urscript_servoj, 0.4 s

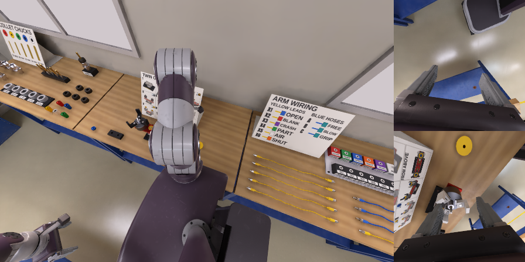R joints 69 -9 64 98 19 36 -125, 191 -403 206, 13 20 -97, -64 76 7, 70. L joints 1 15 44 97 0 24 56, 398 195 182, 0 0 -100, -84 54 0, 89. Torso joints 860. Base. Head -69 61. Camera -35 -62 868, 17 -46 -87, -93 -36 0
servoj([1.1972, -0.1497, 1.1189, 1.7141, 0.3359, 0.6257, -2.1770]) # right
rq_move(64) # right
servoj([0.0206, 0.2565, 0.7750, 1.6883, -0.0002, 0.4210, 0.9836]) # left
rq_move(13) # left
set_torso([0.860])
set_base([0.000, 0.000, 0.0000])
set_head([-1.2071, 1.0581])

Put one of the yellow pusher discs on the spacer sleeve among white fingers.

servoj([1.3964, -0.0696, 1.2217, 1.7745, 0.1658, 0.2576, -1.7275]) # right
set_base([0.000, 0.000, -0.0001])
